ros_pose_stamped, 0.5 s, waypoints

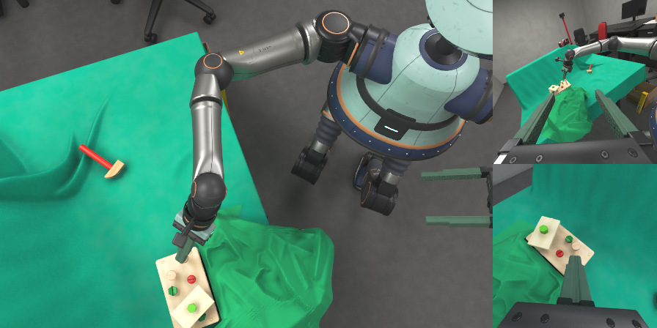R 657 -334 192, 60 -9 -79, -14 -99 1, 0. L 365 68 419, 36 -87 -34, -93 -29 -24, 80. Camera 646 -168 1137, -26 -13 -96, -43 90 0
right_pose: {position: {x: 0.6566, y: -0.3343, z: 0.1917}, orientation: {x: 0.945, y: -0.064, z: 0.320, w: 0.027}}
right_gripper: {position: 0.0000}
left_pose: {position: {x: 0.3652, y: 0.0683, z: 0.4187}, orientation: {x: 0.616, y: -0.538, z: 0.515, w: 0.255}}
left_gripper: {position: 0.0800}

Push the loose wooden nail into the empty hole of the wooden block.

right_pose: {position: {x: 0.6593, y: -0.3338, z: 0.1871}, orientation: {x: 0.976, y: -0.067, z: 0.206, w: 0.019}}
left_pose: {position: {x: 0.3653, y: 0.0684, z: 0.4186}, orientation: {x: 0.616, y: -0.538, z: 0.515, w: 0.255}}
